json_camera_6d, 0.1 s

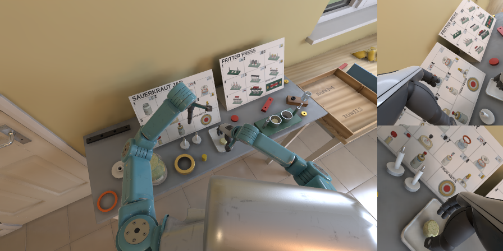R 179 68 902, 3 54 84, -43 -75 50, 56, tips 16 12 125, 21 82 125, 4 83 125. L 7 -67 749, 3 54 84, -5 84 -54, 96, tips 15 12 123, 21 -106 124, 4 -106 125. Base. Camera 846, -4 -54 -84
{"right": {"position": [0.179, 0.068, 0.902], "rotation": [-0.902, 0.377, -0.208, -0.430, -0.751, 0.502], "gripper": 0.056, "thumb": [0.016, 0.012, 0.125], "index": [0.021, 0.082, 0.125], "middle": [0.004, 0.083, 0.125]}, "left": {"position": [0.007, -0.067, 0.749], "rotation": [0.998, 0.024, -0.057, -0.051, 0.840, -0.540], "gripper": 0.096, "thumb": [0.015, 0.012, 0.123], "index": [0.021, -0.106, 0.124], "middle": [0.004, -0.106, 0.125]}, "base": [0.000, 0.000, 0.000]}

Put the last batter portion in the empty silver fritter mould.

{"right": {"position": [0.179, 0.075, 0.913], "rotation": [-0.902, 0.378, -0.209, -0.430, -0.751, 0.500], "gripper": 0.049, "thumb": [0.016, 0.017, 0.125], "index": [0.021, 0.077, 0.125], "middle": [0.004, 0.077, 0.125]}, "left": {"position": [0.007, -0.067, 0.748], "rotation": [0.998, 0.024, -0.057, -0.051, 0.840, -0.540], "gripper": 0.096, "thumb": [0.015, 0.012, 0.123], "index": [0.021, -0.106, 0.124], "middle": [0.004, -0.106, 0.125]}, "base": [0.000, 0.000, 0.000]}
